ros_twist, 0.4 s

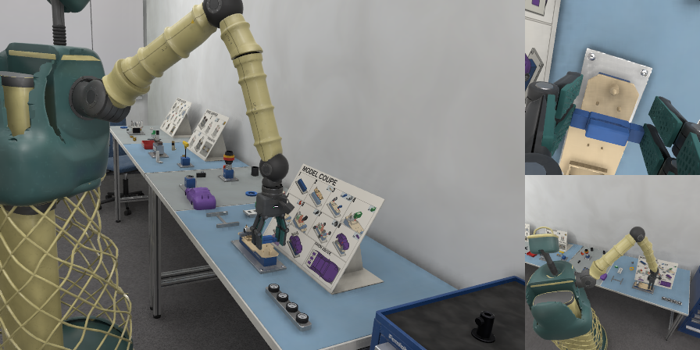R 174 -847 938, 0 0 -100, -86 50 0, 68. Base. Camera -867 -1480 1472, 81 52 -26, 55 -83 6

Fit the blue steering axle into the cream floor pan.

twist: {linear: {x: -0.001, y: -0.010, z: -0.012}, angular: {x: 0.00, y: 0.00, z: 0.00}}
gripper: {position: 0.056}
cmd_vel: {linear: {x: 0.000, y: 0.000}, angular: {z: 0.000}}
